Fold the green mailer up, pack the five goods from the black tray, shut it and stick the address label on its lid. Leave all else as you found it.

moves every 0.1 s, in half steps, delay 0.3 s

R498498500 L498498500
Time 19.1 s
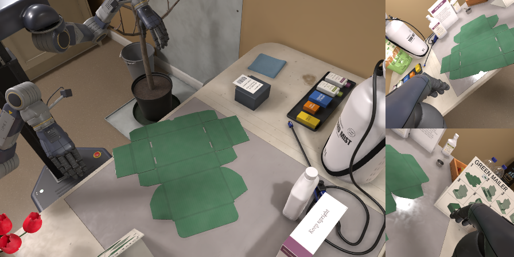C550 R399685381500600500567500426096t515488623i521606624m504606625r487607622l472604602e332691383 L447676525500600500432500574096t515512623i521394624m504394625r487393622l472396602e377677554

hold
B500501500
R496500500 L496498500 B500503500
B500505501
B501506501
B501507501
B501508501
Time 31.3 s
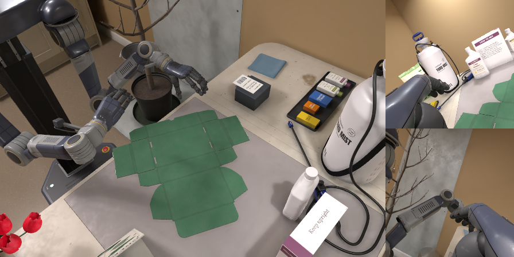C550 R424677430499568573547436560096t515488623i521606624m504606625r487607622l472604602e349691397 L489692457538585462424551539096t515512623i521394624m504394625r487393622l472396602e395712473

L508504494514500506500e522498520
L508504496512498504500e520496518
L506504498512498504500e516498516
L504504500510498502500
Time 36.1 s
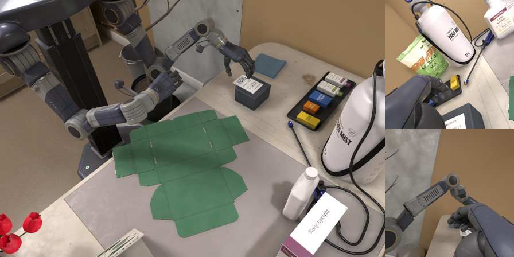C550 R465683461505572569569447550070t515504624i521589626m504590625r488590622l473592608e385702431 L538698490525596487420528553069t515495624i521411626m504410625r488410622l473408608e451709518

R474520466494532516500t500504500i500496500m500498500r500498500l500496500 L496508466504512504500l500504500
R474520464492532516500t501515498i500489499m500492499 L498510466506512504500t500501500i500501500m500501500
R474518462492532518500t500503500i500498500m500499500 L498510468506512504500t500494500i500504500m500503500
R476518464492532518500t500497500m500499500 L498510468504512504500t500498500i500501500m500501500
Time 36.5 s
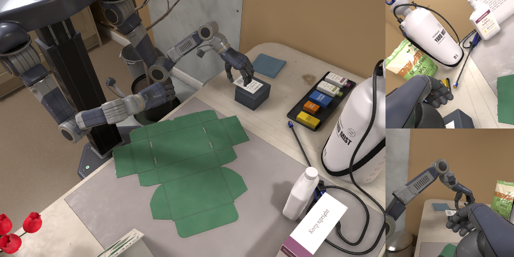C550 R461687453513577563586460532050t515516624i521580626m504582625r488580622l473583609e377707432 L538701483520597489424523561052t515488624i521420626m504420625r488420622l473418609e453707517

R476522466492532516500 L496510466504512504500t500494500i500503500m500502500
R474520466492532516500 L496510466506512504500t500501500i500499500m500499500
R474518464494532516500 L496508468506512504500
R474518466494532516500 L496508468506510504500i500498500
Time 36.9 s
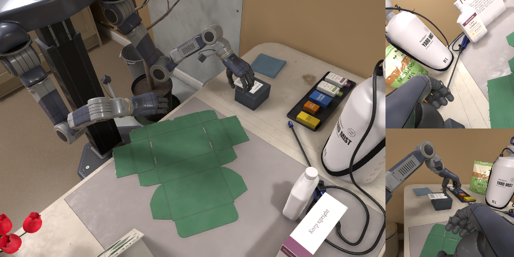C550 R456692444517582555596473511041t515521624i521576625m504578625r488578622l473580609e371710434 L538703475515598491429517569045t515484624i521424626m504423625r488421622l473420609e455705515

R474520468492532518500 L496508466504510504500t500501500
R474520468492534518500 L496510466504512506500
R478518468492534516500 L498510464506512504500
R478520468492532516500 L496512464506512504500
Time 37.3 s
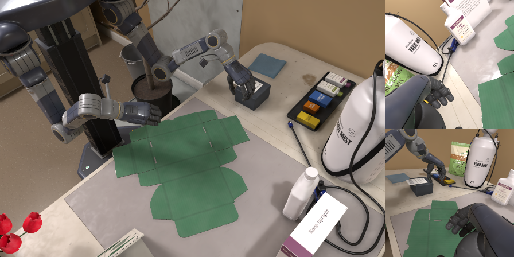C550 R450697436519587546598485487046t515516624i521577626m504577625r488578622l473580609e366713436 L537706468511599495435512575046t515484624i521423626m504422625r488421622l473420609e458703512

R476522466492532516500 L496512466504512504500
R476520464492532516500 L494510468504512504500
R476520466494532518500 L494508470506512504500
R476520468494532518500 L492510468506512504500
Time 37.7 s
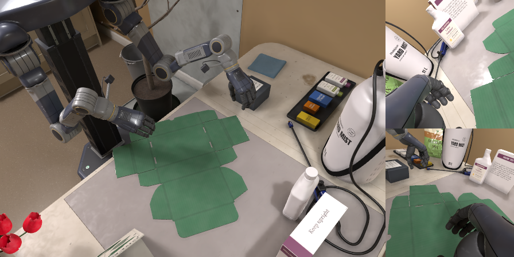C550 R445702429518591536593496463046t515516624i521577626m504577625r488578622l473580609e364714438 L536709460507600498442506581047t515484624i521422626m504422625r488421622l473420609e461700509

R476520468492532516500 L492510464504512504500
R476520468492534516500 L492512464504512504500
R478520466492534518500 L494510466506512504500
R480520466492532518500 L494510468506512504500
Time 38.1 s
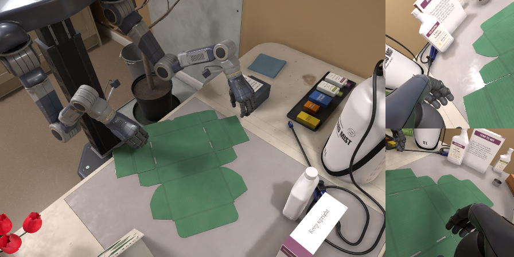C550 R440707420514595528581505441046t515516624i521577626m504577625r488578622l473580609e363714439 L535711453503600502450500586047t515484624i521422626m504422625r488421622l473420609e463696507

R482520466492532516500 L496510468504512504500
R480520466494532516500 L496510466504510506500
R478518468494532518500 L496510466506510504500
R476518468492534518500 L496510466506512504500
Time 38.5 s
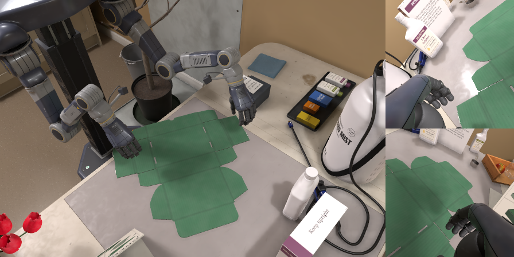C550 R435711412508598519562510422046t515516624i521577626m504577625r488578622l473580609e363714439 L534714445500600506458495591047t515484624i521422626m504422625r488421622l473420609e465692503

R478518468492532516500 L496510470504512504500
R486510480496518508500 L498504482
R494502496498506502500 L498500494500502500500
hold
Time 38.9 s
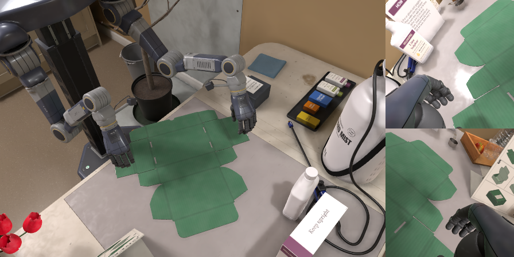C550 R431716405499599513538513409046t515516624i521577626m504577625r488578622l473580609e365714438 L534717438497599511467489594047t515484624i521422626m504422625r488421622l473420609e469685499

hold
L498498502
L498498502
R498504500 L498502502
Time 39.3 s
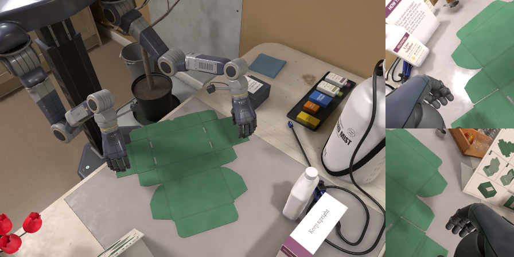C550 R429717402496599511530512405046t515516624i521577626m504577625r488578622l473580609e365713438 L534718435496599512470488595047t515484624i521422626m504422625r488421622l473420609e470683497

R498514500e500514494 L498514502e500512498
R498526500e502526494 L498524502e502524498
R498526500e504528496 L498526500e502526498
R500514500e504516498 L498512500e502512498
hold
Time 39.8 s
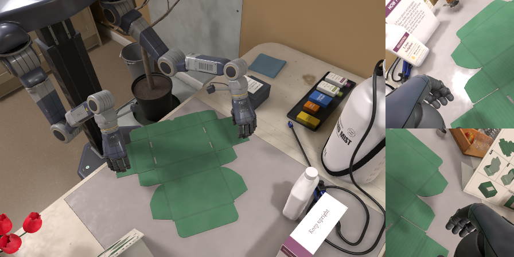C550 R429719402496599511530512405046t515516624i521577626m504577625r488578622l473580609e365715438 L534719435496599511470488595047t515484624i521422626m504422625r488421622l473420609e469684497

hold
hold
hold
R496534502 L498534504
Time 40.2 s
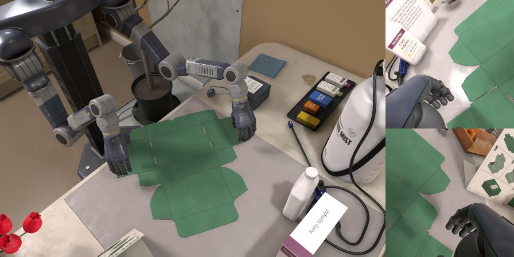C550 R429723402496599511530512405046t515516624i521577626m504577625r488578622l473580609e365719437 L534723435496599512470488595047t515484624i521422626m504422625r488421622l473420609e469688497

R494564506 L496566506
R496562508 L492566508
R498544508 L492544508
R502524510 L488522508
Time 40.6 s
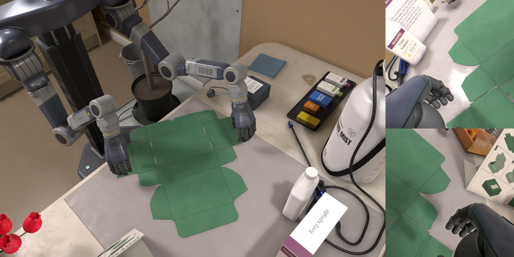C550 R429726402496599511530512405046t515516624i521577626m504577625r488578622l473580609e363719439 L534726436496599512470488595047t515484624i521422626m504422625r488422622l473420609e469689498

R504506512 L486506508
R506502516 L482504510
R504504514500498500500 L480506510
R494504504500492500500 L470506520502494500500
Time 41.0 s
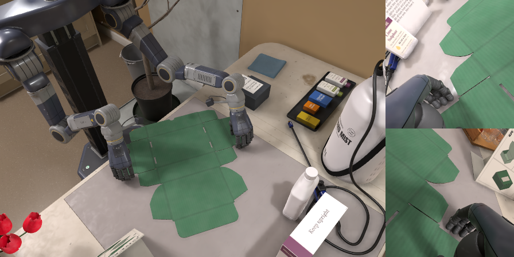C550 R429736404496599511530512405046t515516624i521577626m504577625r488578622l473580609e358722444 L532736437496599511470488595047t515484624i521422626m504422625r488422622l473420609e466694500

R482504494502488502500 L458506530502488502500
R474504488502486502500 L452504536504486502500i501501500
R474502484502486502500 L454502536504486502500i501502500
R474502484502486500500i500501500 L454504534502486502500
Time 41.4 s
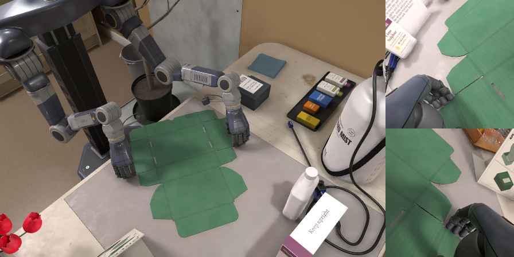C550 R429736406497599510532511406047t515516624i521578625m504577625r488578622l473580609e357722444 L528736439497599510468489594047t515484624i521421626m504422625r488422622l473420609e463699502

R476504486500486500500i500502500 L454504534502486502500
R476504488500486502500 L452504534502486502500
R474502488500486502500m500501500 L452504532502488502500
R476502490502488502500i499502500 L454502530504488502500
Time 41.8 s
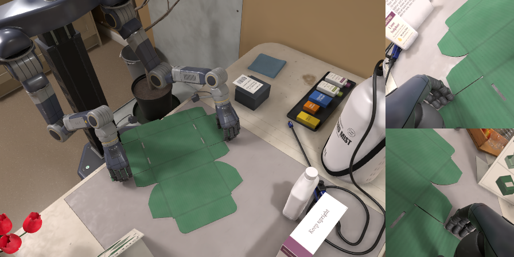C550 R425736403495599511542512410046t515516624i521576625m504577625r488578622l473580609e354723446 L519736447495599510458489590047t515484624i521422625m504422625r488422622l473420609e454709507

R478502492502488502500 L456502530504488502500
R480502492500488500500 L458504530502488502500
R480502492500488500500 L458504530502488502500
R480502492500488502500 L456502530502488502500
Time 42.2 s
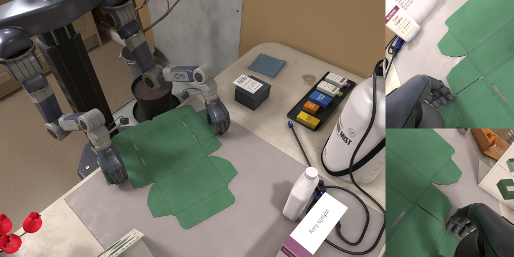C550 R420736400494599510551512415047t515516624i521578625m504578625r488578622l473580609e351723448 L510736454494599510449489585047t515484624i521423625m504422625r488422622l473420609e445715512

R482502494502488502500 L456502530502488502500i499500500
R484502494502490502500 L458502528502490502500
R484502494500490500500 L460500526502490502500
R486502494500490500500i500500501 L462502524502490502500
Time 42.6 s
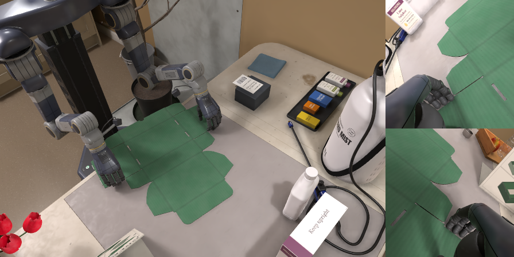C550 R416736398493599509559511420047t515516624i521579625m504578625r488578622l473580609e349724450 L501736460493599509441489580047t515484624i521423625m504422625r488422622l473420609e437719517

R486502494500492502500 L464502522502492500500
R488500494500492502500i500499501 L468502520502492500500i501500500
R488502496502492502500 L470502516502492502500
R488502496502494502500 L472502514500494502500
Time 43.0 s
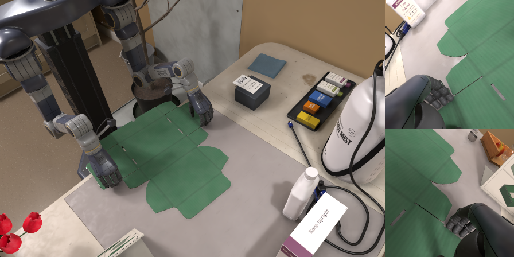C550 R414736397493599509565511425047t515516624i521579625m504578625r488578622l473580609e348724451 L493736465492599509435488575047t515484624i520422625m504422625r488422622l473420609e430722523

R490498496500494502500 L474498514500496500500
R492478488i499499499 L488482508500502498500
R502458476500498500500 L500464500500512496500
R528456464500492498500i500500499 L490470496498524494500
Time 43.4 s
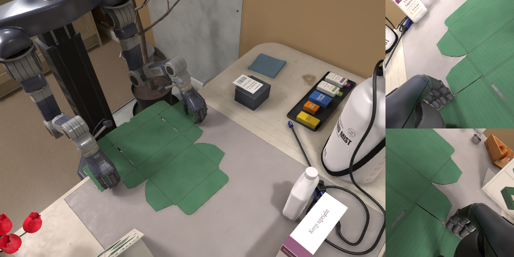C550 R412736396492599508569512429047t515516624i521578626m504578625r488578622l473580609e348724451 L487736469492599508431489571047t515484624i521422625m504422625r488422622l473420609e425723527

R552470458500486498500 L470486494496532490500
R568482452498484496500 L458496496496534488500
R576488446498482496500 L454498498496534488500
R578494444498480496500 L452498498496536488500
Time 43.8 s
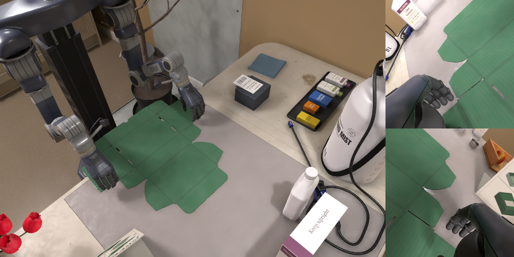C550 R414729391491599508572512432047t515516624i520577625m504578625r488578622l473580609e353722443 L485731469496600508437491577047t515484624i521422625m504422625r488422622l473420609e426723526

R580496446496480496500 L454496496496536488500
R582494452496482494500 L456496494496536488500
R582492456496482494500 L456496494494534488500
R582494454496480494500 L456498496494534488500
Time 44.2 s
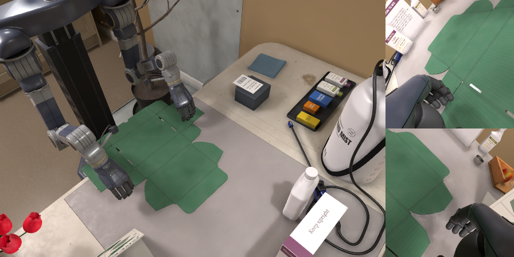C550 R430727379492599506581510443047t515516624i521578625m504578625r488578622l473580609e363716429 L475730468507600505459499591047t515484624i521422625m504422625r488422622l473420609e419724533

R582496450496480494500 L456500496496536488500
R582498446496482496500 L456498496496536488500
R578498450496482496500 L458498496496534488500
R546498472498488496500 L460498496496534488500
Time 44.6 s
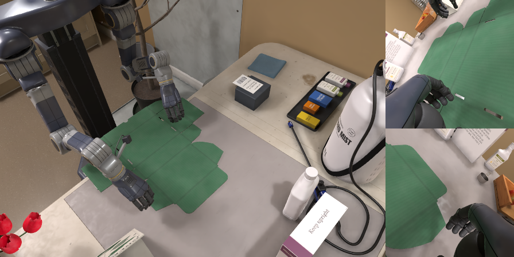C550 R448725368494600503589507455047t515516624i521578625m504578625r488578622l473580609e373707419 L466729466517599498485505599047t515484624i521422625m504422625r488422622l473420609e413724538

R514498492 L460500496496536488500
L458498496496536488500
L458498496496536488500
L458498496496536490500
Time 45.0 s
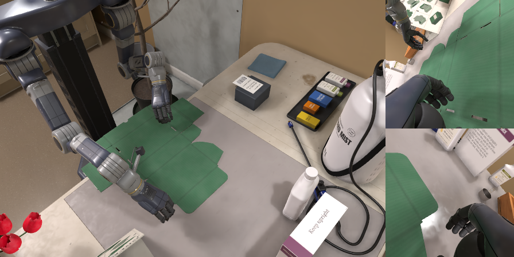C550 R463725358495600502594505466047t515516624i521578625m504578625r488578622l473580609e383694411 L458729465525596489513508599047t515484624i521422625m504422625r488422622l473420609e408723543

L458498496496534490500
L458498498494534488500
L458496500494536488500
L458496500496536488500
